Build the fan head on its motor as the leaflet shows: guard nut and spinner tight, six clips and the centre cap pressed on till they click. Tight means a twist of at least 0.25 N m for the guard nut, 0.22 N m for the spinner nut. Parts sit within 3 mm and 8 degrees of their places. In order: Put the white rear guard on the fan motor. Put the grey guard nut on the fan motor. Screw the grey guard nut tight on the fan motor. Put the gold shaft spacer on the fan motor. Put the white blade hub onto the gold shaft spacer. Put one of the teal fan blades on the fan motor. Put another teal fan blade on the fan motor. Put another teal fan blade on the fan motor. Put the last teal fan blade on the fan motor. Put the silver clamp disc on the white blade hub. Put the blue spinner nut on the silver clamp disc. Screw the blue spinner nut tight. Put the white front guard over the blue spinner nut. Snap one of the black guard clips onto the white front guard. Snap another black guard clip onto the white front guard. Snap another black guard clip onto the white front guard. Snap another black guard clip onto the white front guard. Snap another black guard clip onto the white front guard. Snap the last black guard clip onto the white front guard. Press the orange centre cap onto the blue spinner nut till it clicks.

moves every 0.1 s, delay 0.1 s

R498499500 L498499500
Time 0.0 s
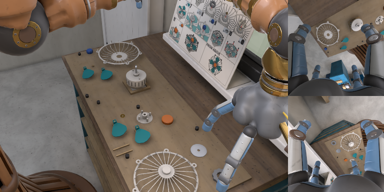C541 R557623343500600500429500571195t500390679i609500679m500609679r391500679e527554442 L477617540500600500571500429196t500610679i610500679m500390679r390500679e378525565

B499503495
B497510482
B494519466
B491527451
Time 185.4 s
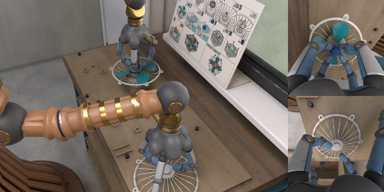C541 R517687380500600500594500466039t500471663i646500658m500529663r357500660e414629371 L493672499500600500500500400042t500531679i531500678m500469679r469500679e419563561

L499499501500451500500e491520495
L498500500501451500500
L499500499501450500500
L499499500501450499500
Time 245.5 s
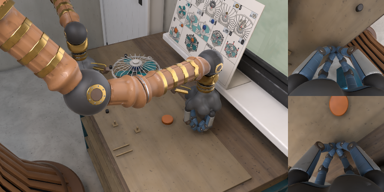C541 R552696432500600500591500542009t500486679i515499679m500515680r486500680e465608375 L440696480500600501542500409009t500514680i515500681m500486681r486500680e390588564

Ri495500498 L499498500
R499499500
hold
L499497500
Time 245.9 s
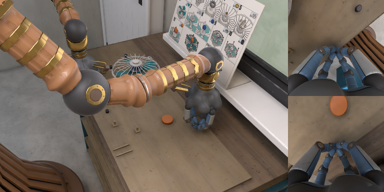C541 R552695432500600500591500542009t500486679i515499680m500515680r486500680e466608375 L440695481500600500542500409009t500514680i515500681m500486680r486500680e391588564

L500486501500503500500
R497499501 L503472502500506500500
R489496506500499500500 L509462505500509500500e511477512
R479492512500497500500 L514457510500511500500e514471513
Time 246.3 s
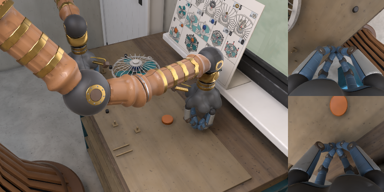C541 R551694432500600500591500542009t500486679i515499680m500515680r486500680e465608375 L441688481500600500538500407009t500514680i515500681m500486680r486500680e393584567

R470488518500495500500 L522459514500513501500e518467513
R464486522500494500500 L529465517500515501500e521466510
R461484523500493500500e485510500 L534473520500516500500e520468508
R460483523500492500500e486509500 L537479522500516500500e519470506
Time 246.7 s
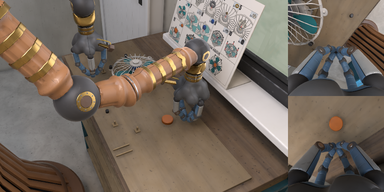C541 R540690440500600500588500548009t500486679i515499680m500515680r486500680e458613374 L450671487500600500519500402009t500514680i515500681m500486680r486500680e400570572

R459483522500491501500 L540483524500517500500e518473503
R459484522500491501500 L542487525500517500500
R459486522499491501500 L543492525500516500500
R460486521499492501500 L543495526500516500500t499494497i494500497
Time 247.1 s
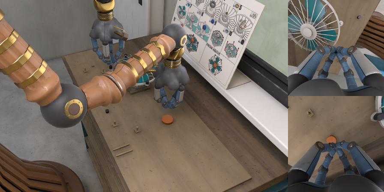C541 R523682450501600500581499559009t500486679i515499680m500515680r486500680e450618374 L468664497500600500493500400009t500514680i515500681m500486680r486500680e407558574

R461486521500492501500 L541499526500517500500
R460486521500491500500 L541502526500517499500e514495491
R460486522500491500500 L541504527500516499500
R460486521500491501500 L540506527500515499500
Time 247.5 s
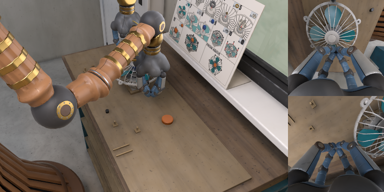C541 R508677459500600500574500567009t500486679i515499680m500515680r486500680e443621377 L485663507499600500471500404009t500514680i515500681m500486680r486500680e415552571

R460486522499492501500e500500508 L539510526500514499500
R460487523499492501500m501492495e502499509 L536514522500513499500
R462491521500492501500e500499509 L524516515501510499500
R466495518500493500500 L511515508501506499500
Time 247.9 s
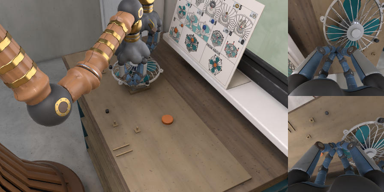C541 R488670470500600499563500578009t500486679i515499680m501515680r486500680e440622381 L505668520499600499448499414009t500514680i515500681m500486680r486500680e422553564

R477503511500496500500 L503509502501503498500
R488508506500498501500
R495507501501499501500t501504498i495501498m499492497
Lt499494497r509500495
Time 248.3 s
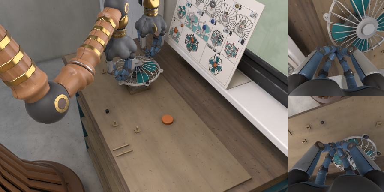C541 R478671476500600499557501582009t500486679i515499680m501515679r486500679e438623383 L509672522500600500443500418009t500514680i515500681m500486680r486500680e424555561

hold
R500499499
hold
hold
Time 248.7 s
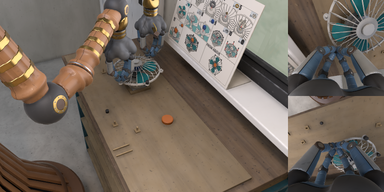C541 R478672476500600500557500582009t500486679i516499680m501515680r486500679e437623383 L509672522500600500443500418009t500514680i515500681m500486680r486500680e423555561

hold
R500500498 L498499499
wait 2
R499499499
hold
R498500499
R498501499 L498499500
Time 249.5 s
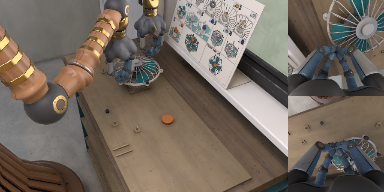C541 R478672476500600500557500582009t500486679i516499680m501515680r486500679e437623383 L508672522500600500443501418009t500514680i515500681m500486680r486500680e423555561

R498502500 L498501500
R498504500 L499503499
R498506500 L499505499
R499507499 L499506499
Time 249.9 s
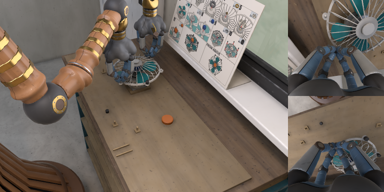C541 R478673477500600500557500582009t500486679i516499680m501515680r486500679e436624383 L508673522500600500443500418009t500514680i515500681m500486680r486500680e423555561

R499505499 L498505499
Ri496501497m499496498 Lt500497498i493500496r504500498
L499500499t500498499
Li494500497
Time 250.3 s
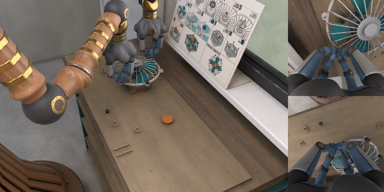C541 R478675477500600500557500582002t500488678i513499679m501511678r490500678e436624383 L508675522500600500443501418002t500511679i513500679m500489678r491500678e423556561

hold
Ri498500499m500498499r502500499 Lt500498499i497500499m500503499r502499499
R499501499t500501500i499500500m500499500r501500500 L499500499t500499500i499500500m500501500r501500500
Rt500499500i500500499m500500499r499500500 Lt500500499i500500499m500500499r500500499
